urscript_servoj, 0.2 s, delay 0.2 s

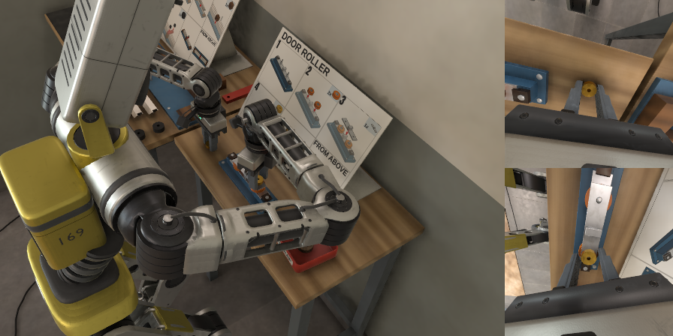R joints 79 19 -87 105 -100 92 -25, 376 -17 65, 0 0 -100, 94 35 0, 33. L joints 64 54 -80 119 72 -88 63, 365 201 14, 0 0 -100, 2 100 0, 24. Torso joints 346. Base. Camera -83 -646 970, 38 55 -74, 83 -56 1
servoj([1.3855, 0.3367, -1.5233, 1.8334, -1.7435, 1.6039, -0.4409]) # right
rq_move(178) # right
servoj([1.1228, 0.9431, -1.3953, 2.0816, 1.2538, -1.5340, 1.1015]) # left
rq_move(199) # left
set_torso([0.346])
set_base([0.000, 0.000, 0.0000])

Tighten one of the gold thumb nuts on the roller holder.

servoj([1.4241, 0.3371, -1.5660, 1.8334, -1.7180, 1.5655, -1.3209]) # right
rq_move(212) # left
